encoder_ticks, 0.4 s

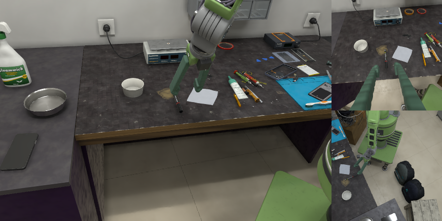R joints -10 46 115 -87 24 -45, 661 -28 139, 34 -35 -87, -67 -74 4, 61. Torso joints 105. Camera 314 649 632, 42 -66 -62, -83 -56 4
1935,2575,3356,1057,2320,1532,61,105

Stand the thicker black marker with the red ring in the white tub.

2000,2661,3267,1008,2280,1554,64,105
